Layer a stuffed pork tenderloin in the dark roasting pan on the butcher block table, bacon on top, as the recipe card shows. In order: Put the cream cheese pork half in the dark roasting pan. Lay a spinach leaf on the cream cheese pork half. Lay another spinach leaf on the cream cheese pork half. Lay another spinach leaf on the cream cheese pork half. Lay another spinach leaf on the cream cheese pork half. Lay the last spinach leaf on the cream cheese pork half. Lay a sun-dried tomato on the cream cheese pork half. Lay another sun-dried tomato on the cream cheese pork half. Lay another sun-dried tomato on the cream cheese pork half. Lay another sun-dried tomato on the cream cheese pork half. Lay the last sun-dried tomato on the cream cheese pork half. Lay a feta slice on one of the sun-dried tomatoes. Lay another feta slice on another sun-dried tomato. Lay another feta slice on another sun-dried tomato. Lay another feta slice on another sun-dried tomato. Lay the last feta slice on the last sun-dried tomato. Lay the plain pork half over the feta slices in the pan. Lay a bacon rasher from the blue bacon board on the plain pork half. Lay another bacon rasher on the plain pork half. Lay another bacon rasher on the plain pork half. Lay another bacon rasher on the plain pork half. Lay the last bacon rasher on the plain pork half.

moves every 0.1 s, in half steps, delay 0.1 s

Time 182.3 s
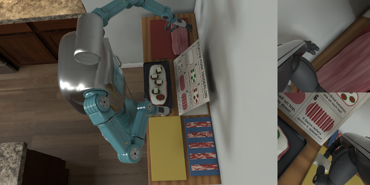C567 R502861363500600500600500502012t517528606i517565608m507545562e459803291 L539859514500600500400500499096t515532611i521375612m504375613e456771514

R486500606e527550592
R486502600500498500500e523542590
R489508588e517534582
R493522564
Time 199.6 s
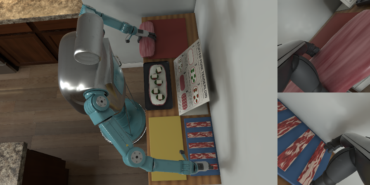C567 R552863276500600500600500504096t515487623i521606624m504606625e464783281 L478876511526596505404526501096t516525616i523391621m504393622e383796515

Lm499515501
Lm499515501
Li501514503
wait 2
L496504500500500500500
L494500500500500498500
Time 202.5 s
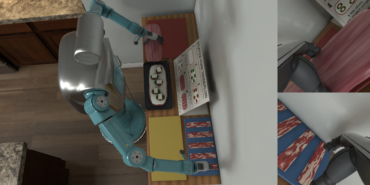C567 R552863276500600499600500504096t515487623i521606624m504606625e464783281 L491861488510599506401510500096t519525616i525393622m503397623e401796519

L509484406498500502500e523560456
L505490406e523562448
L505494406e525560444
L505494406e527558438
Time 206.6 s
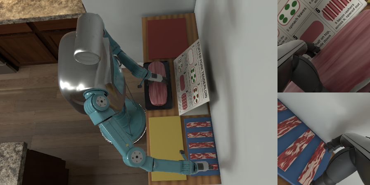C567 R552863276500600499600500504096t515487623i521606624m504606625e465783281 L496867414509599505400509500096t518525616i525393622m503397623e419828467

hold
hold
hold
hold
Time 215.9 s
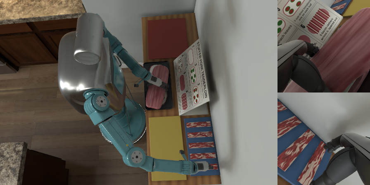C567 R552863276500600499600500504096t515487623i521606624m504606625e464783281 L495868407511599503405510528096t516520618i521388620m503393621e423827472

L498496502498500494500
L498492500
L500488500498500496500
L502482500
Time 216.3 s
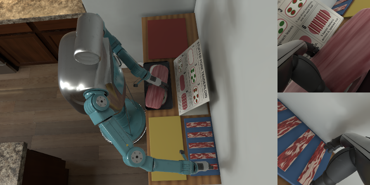C567 R552863276500600500600500504096t515487623i521606624m504606625e464783281 L495867408514599502405513528096t516520618i521388620m503393622e421827473

L502478500
L502474498502500500500
L500468498502500502500
L500476500
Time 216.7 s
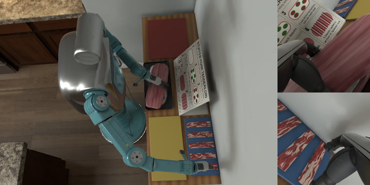C567 R552863276500600499600500504096t515487623i521606624m504606625e464783281 L495862408514599502405512528096t516520618i522389621m503393622e422827472

L500488500500500502500
hold
hold
L502496512498500500500e504496516
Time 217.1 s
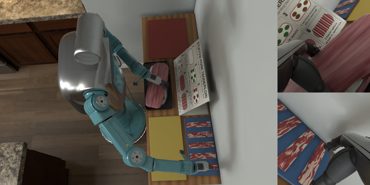C567 R552863276500600499600500504096t515487623i521606624m504606625e464783281 L495861408513599502405512528096t516520618i522389621m503393622e423827472

L504496526496498500500e500494528
L505494542496496498500e493492538
L505492550494496498500
L505492562492496500500
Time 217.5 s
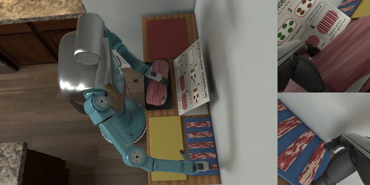C567 R552863276500600500600500504096t515487623i521606624m504606625e464783281 L496861415514599499404513526096t516520618i522389621m503393622e422825480

L505492574492496500500
L505494584494494498500
L503496590498494498500
L499496592500494498500
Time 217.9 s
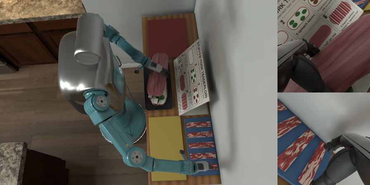C567 R552863276500600500600500504096t515487623i521606624m504606625e464783281 L497860432514599496404515522096t516520618i522389621m502393622e416820494

L499496594500494498500
L497498594500492498500e473454566
L497500594500492498500e473452562
L495500592500494498500e473450556
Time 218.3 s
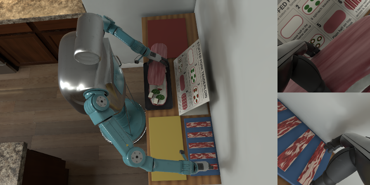C567 R552863276500600500600500504096t515487623i521606624m504606625e464783281 L496861452516599496403517517096t516520618i522389621m502393622e410811507

L495498590500494498500e473448552
L497496592500492496500e475446548
L495498592500492498500
L493500592500494498500
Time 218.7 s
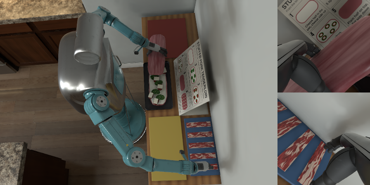C567 R552863276500600500600500504096t515487623i521606624m504606625e464783281 L496861472518598496402519512096t516520618i522389621m502393622e405800517

L491500592500494498500
L483504592500494496500
L475508590500494496500
L465514585500496494500
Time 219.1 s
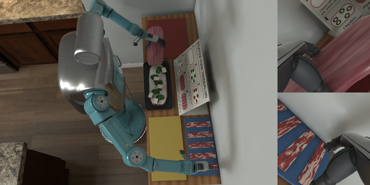C567 R552863276500600500600500504096t515487623i521606624m504606625e464783281 L492863491521598497403521508096t516520618i522389621m502393622e399789523

L459514579500496492500
L455516571500496494500
L457518563502496494500
L463524549502498494500
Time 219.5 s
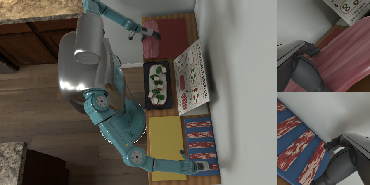C567 R552863276500600500600500504096t515487623i521606624m504606625e464783281 L485866505526597497404526506096t516521618i522389621m502393622e392786524

L467528536
L476528520
L484526510
L490520502
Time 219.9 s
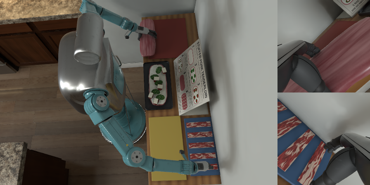C567 R552863276500600499600500504096t515487623i521606624m504606625e464783281 L479872512528596497404528505096t516521618i522389621m502393622e386789520

L496512500
L498504498
hold
hold
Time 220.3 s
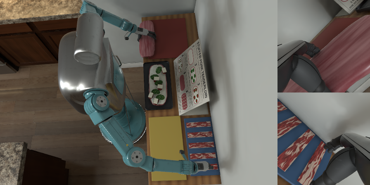C567 R552863276500600499600500504096t515487623i521606624m504606625e464783281 L478875512528596497404528505096t516521618i522389621m502393622e385791518

hold
R498480502t500505501i500495501m500494500 L498498500
R494460510t500511501i500489501m500488500 L498500500
R483458534502502500500t500513501i500487501m500487500 L498500500
R471470562502504500500t500513500i500488500m500487500 L500500500
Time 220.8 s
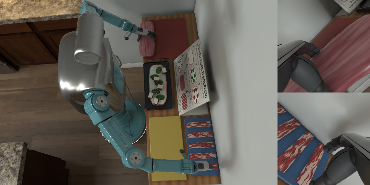C567 R551858278500600499600500504087t515496624i521597625m504597625e461778277 L478876512528596497404528505096t516521618i522389621m502393622e385792518

R461484583500504500500t500513500i500488500m500488500 L500502500
R455496595500506500500t500513500i500488500m500488500 L500502500
R452502599502506500500t500512500i500489500m500489500
R454500601502506500500i500496500m500498500e494504498
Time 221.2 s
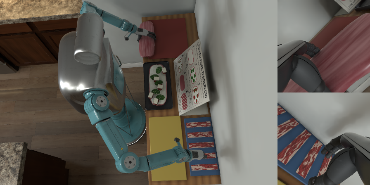C567 R543855296500600499600500500055t515512624i521582625m504582625e456776273 L478877512528596497404528505096t516521618i522389621m502393622e385792518

R454500601500506500500t500499500i500499500m500499500
R456498601500506500500t500498500i500499500
R454500601502506500500t500509499i500492499m500495499
R452500599502506502500t500502500i500498500m500498500
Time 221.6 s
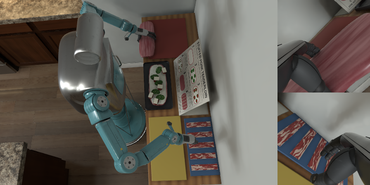C567 R533854317501600499600499496049t515514624i521578625m504579625e457780275 L478877512528596497404528505096t516521618i522389621m502393622e385792518

R452500599500506502500t500505500i500497500m500498500
R454500601500506500500t500498500i500502500
R454502601500506500500e529542542
R456502601500506500500t500498500
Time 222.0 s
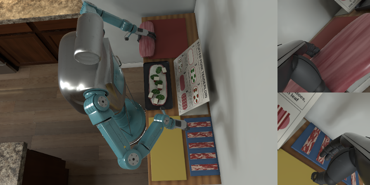C567 R525854336500600500600500492041t515519624i521575625m504577625e459786280 L478877512528596497404528505096t516521618i522389621m502393622e385792518

R460502601500506500500
R458506603500506502500
R460506603500506502500
R460508603500506500500e527548586
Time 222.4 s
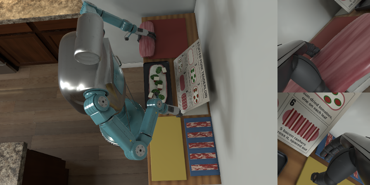C567 R515855361500600500599500486044t515518624i521576625m504576625e467800297 L478877512528596497404528505096t516521618i522389621m502393622e385792518

R462510603500506500500e523542592
R464508603500506500500e516540598
R464510603500506500500e510538602
R464510601500504500500e504532602
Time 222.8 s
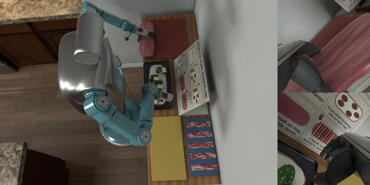C567 R507857383500600500598500482044t515518624i521576625m504576625e471809317 L478877512528596497404528505096t516521618i522389621m502393622e386792518

R467508595500504500500e498524598
R469508588500504500500e495518590
R475506570500504500500e495512574
R481504552
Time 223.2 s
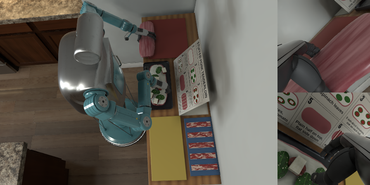C567 R500859403500600500598500479044t515518624i521576625m504576625e470813337 L478877512528596497404528505096t516521618i522389621m502393622e385792518

R490500528502502500500
R496500510
hold
hold
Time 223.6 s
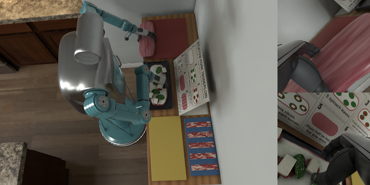C567 R498859408500600500597500477044t515518624i521576625m504576625e470814340 L478877512528596497404528505096t516521618i522389621m502393622e385792518

hold
Rt500496501i500505501m500496498
Rt500488502i498514502m501480488
Rt500478500i496522500m501473472
Rt500477498i495520498m502474459
Rt500482497i496515497m501488465
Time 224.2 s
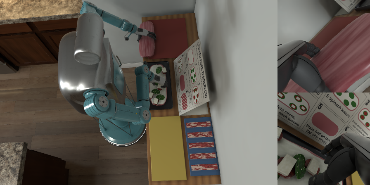C567 R498859408500600500597500477057t515501625i518594626m505551603e470814340 L478877512528596497404528505096t516521618i522389621m502393622e385792518

Ri498508498m501496480
Rm500499492
hold
hold
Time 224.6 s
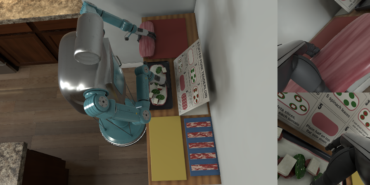C567 R498859408500600500597500477072t515488623i515606624m506543575e470814340 L478877512528596497404528505096t516521618i522389621m502393622e385792518

Re476516504
R500500500e452534507
Re440540511
Re436536515
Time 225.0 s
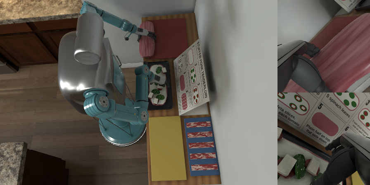C567 R498859408500600500597500477072t515488623i515606624m506543575e465817341 L478877512528596497404528505096t516521618i522389621m502393622e386792518

Re434532519
Re432528523
Re444522523
hold
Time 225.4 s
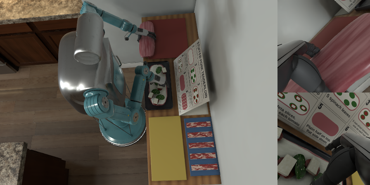C567 R498859408499600500597501477072t515488623i515606624m506543575e448825346 L478877512528596497404528505096t516521618i522389621m502393622e386792518

hold
hold
Rt500502501
Rt500511502i500494502
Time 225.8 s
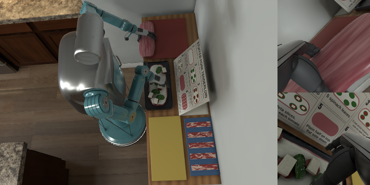C567 R498859408500600500597500477072t515488623i515606624m506543575e448825346 L478877512528596497404528505096t516521618i522389621m502393622e385792518

Rt500516501i500489502
Rt500512501i500488501
Rt501507500i500489497
Ri500490491
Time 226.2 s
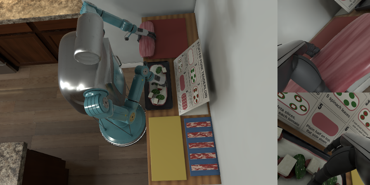C567 R498859408500600500597500477050t515503627i515593626m506543575e448825346 L478877512528596497404528505096t516521618i522389621m502393622e386792518

Rt500500497i500488484
Rt500504493i501490485
Rt500510486i500497492
Rt500511484i500498497
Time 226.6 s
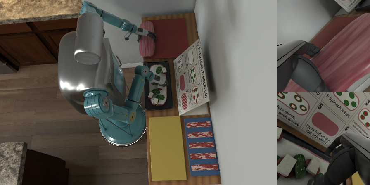C567 R498859408500600500597500477038t516507621i516577609m506543575e448825346 L478877512528596497404528505096t516521618i522389621m502393622e386792518

Rt500508493
Rt499505503i501492498m500500498
Rt500501497i500499500m500501500
Rt500503497i501497499m500500499
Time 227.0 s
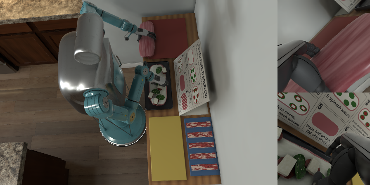C567 R498859408500600500597500477028t516517612i516575607m506543574e448825346 L478877512528596497404528505096t516521618i522389621m502393622e386792518

Rt500497496i499504501m500500501
Rt500499498
hold
R502508498500498500500i500501500
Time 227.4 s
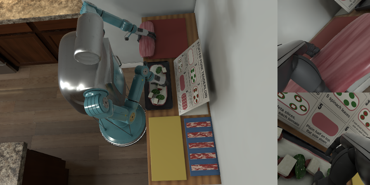C567 R498859408500600500597500477028t516517608i516576608m506543574e448825346 L478877512528596497404528505096t516521618i522389621m502393622e386792518

R506524498500494500500t500500499
R506538496500494500500
R504544496
R502540498500498498500
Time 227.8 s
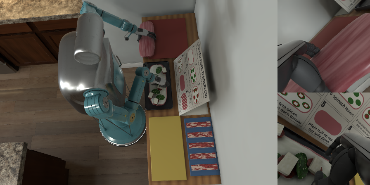C567 R499865408500600500598500480028t516517607i516577608m506543575e447826345 L478877512528596497404528505096t516521618i522389621m502393622e386792518

R500530500
R500520500500500500500
R500514500
R500508500
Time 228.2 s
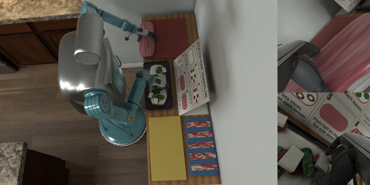C567 R500871408500600500598500481028t516517606i516577608m506543575e446826345 L478877512528596497404528505096t516521618i522389621m502393622e386792518

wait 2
Rt500503500i500497500
Rt501505500i501495500
Ri501495500
R498504498t500499500i500495500
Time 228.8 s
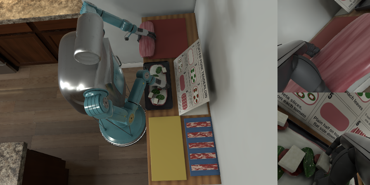C567 R500871408501600500598499481024t516520607i517573608m506543574e446826345 L478877512528596497404528505096t516521618i522389621m502393622e386792518

Ri500495500
Ri501495500
Ri501495500
Rt500502499i500499499
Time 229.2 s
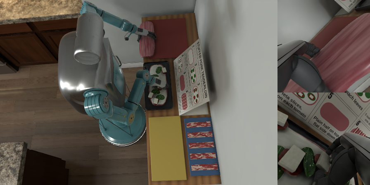C567 R500871408501600500598499481022t516518607i517568608m506543574e446826345 L478877512528596497404528505096t516521618i522389621m502393622e386792518

Rt500504499i500498498m500500499
Rt501506499i501496498m501500497
hold
Rt500505499i501494498m500500497
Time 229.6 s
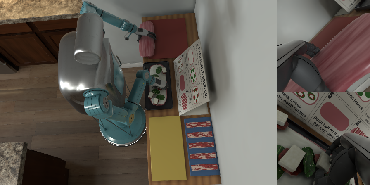C567 R500871408500600500598500481019t517521606i518568607m506543572e446826344 L478877512528596497404528505096t516521618i522389621m502393622e386792518

Rm500500497
Rm500500497
R500500500m500500497
R500496500
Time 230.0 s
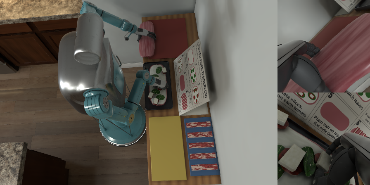C567 R500872407500600500598500481018t517522607i517568607m506543568e446826344 L478877512528596497404528505096t516521618i522389621m502393622e386792518

R500490500m500500497
R500482500t500502498i501494498m500500497
R500478500t499501499i500496499m500501498
R500486500t499500499m500501500
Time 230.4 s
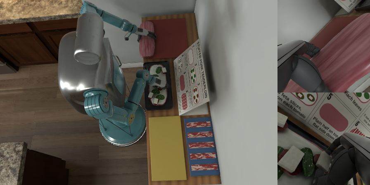C567 R500869407500600500598500481019t517522607i517568608m506544564e446826345 L478877512528596497404528505096t516521618i522389621m502393622e386792518

Rm500501501
Rm500500502
hold
R500502500
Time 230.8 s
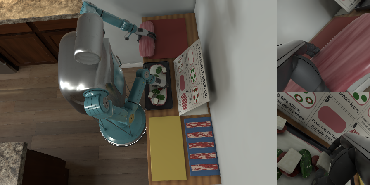C567 R500868408500600500598500481020t516521607i517568608m506544566e446826345 L478877512528596497404528505096t516521618i522389621m502393622e386792518

R500510500
R500516500
R498516498
R498512498
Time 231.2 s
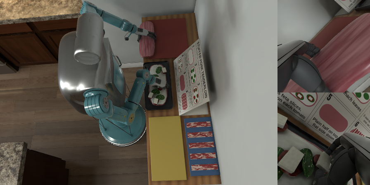C567 R500870408500600500598500481020t516521607i517568608m506544566e446826345 L478877512528596497404528505096t516521618i522389621m502393622e386792518

hold
hold
Rm500500501
Ri501498500
Rt500499500i500500501m500500499
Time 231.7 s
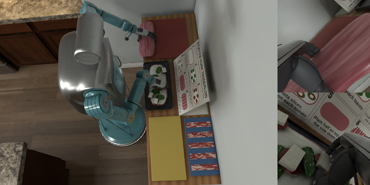C567 R499871408500600500598500481020t516521607i517568608m506544567e446826345 L478877512528596497404528505096t516521618i522389621m502393622e386792518

Ri500501500m500500499
Rt500498500i500502499
Rt499498500i499502499
Rt499497500i499503500
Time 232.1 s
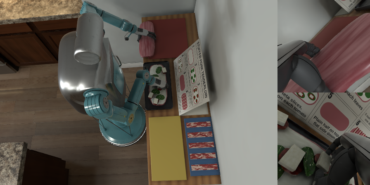C567 R499871408500600500598500481023t516520607i517570608m506544566e446826345 L478877512528596497404528505096t516521618i522389621m502393622e386792518

Ri499505500m500500502
Rt501500500m500499505
Rm500500506
Rm500500505
